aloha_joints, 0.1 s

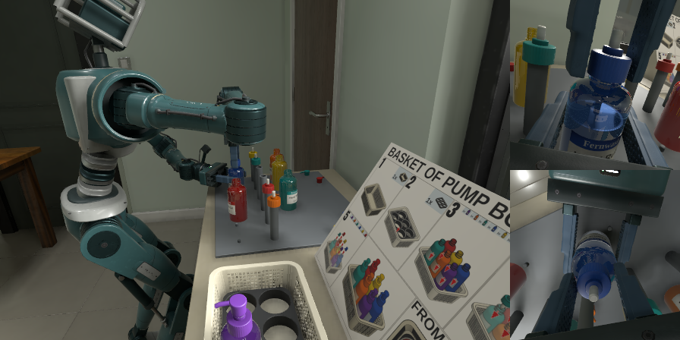R joints 80 62 -79 132 -92 95 -73, 336 -220 946, 0 0 -100, 61 79 0, 40. L joints 40 8 -95 100 -52 -36 -88, 339 -227 895, 51 -86 0, -86 -51 0, 53. Torso joints 379. Base. Camera -114 -1010 1241, 52 78 -34, 82 -57 -4
[0.703, 0.134, -1.660, 1.752, -0.909, -0.635, -1.540, 0.48, 1.397, 1.079, -1.378, 2.298, -1.604, 1.655, -1.274, 0.36, 0.379, 0.000, 0.000, 0.000]

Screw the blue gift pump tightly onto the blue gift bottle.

[0.697, 0.134, -1.659, 1.744, -0.923, -0.630, -1.530, 0.39, 1.400, 1.079, -1.392, 2.298, -1.611, 1.646, -1.736, 0.36, 0.382, 0.000, 0.000, 0.000]
